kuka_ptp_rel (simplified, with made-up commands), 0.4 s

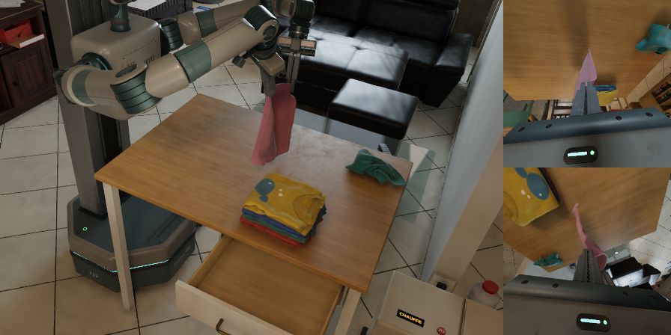R joints 114 26 -83 78 -58 89 1, 632 -43 1083, 0 42 -91, -85 47 22, 2. L joints 109 46 -87 99 -65 75 -20, 627 150 1001, 15 -49 -86, 97 25 3, 3. Torso joints 510. Base. Camera 1074 -1150 1728, -31 72 -62, 89 45 7

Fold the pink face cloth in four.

R: PTP_REL {A1 -2.35, A2 0.88, A3 1.48, A4 1.14, A5 -2.15, A6 0.23, A7 -13.62}
R: GRIP(0.0)
L: PTP_REL {A1 2.38, A2 -4.39, A3 -0.80, A4 -8.03, A5 2.71, A6 8.54, A7 -8.59}
L: GRIP(0.3)
